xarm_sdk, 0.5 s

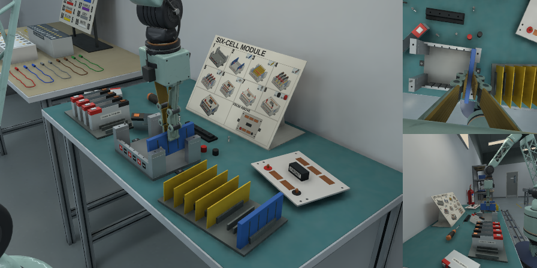R 218 -565 124, 0 -6 -100, -100 -3 0, 11. Camera -680 3 668, 71 -53 -46, -60 -80 0
arm.set_servo_cartesian([217.6, -565.4, 124.2, -180.0, -3.3, -88.2])
arm.set_gripper_position(54)

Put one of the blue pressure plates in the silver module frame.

arm.set_servo_cartesian([217.2, -564.5, 114.4, -180.1, -2.7, -88.3])
arm.set_gripper_position(0)
